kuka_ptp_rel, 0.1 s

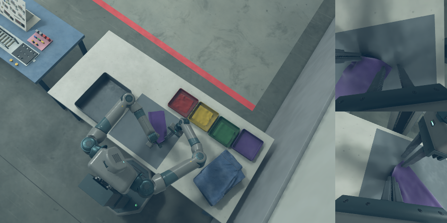R joints 80 29 -102 84 119 -80 -133, 520 -105 823, -53 25 -81, 6 96 26, 2. L joints 86 7 -111 117 74 -74 22, 417 -44 813, 3 0 -100, -100 1 -3, 42. Torso joints 705. Base. Camera 30 -341 2976, 30 16 -94, 58 -81 5

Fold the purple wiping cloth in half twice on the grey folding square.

R: PTP_REL {A1 -0.01, A2 -0.02, A3 0.00, A4 -0.07, A5 0.02, A6 -0.03, A7 -0.04}
R: GRIP(0.0)
L: PTP_REL {A1 -0.05, A2 -0.07, A3 -0.08, A4 0.04, A5 -0.25, A6 -0.05, A7 0.20}
L: GRIP(38.7)
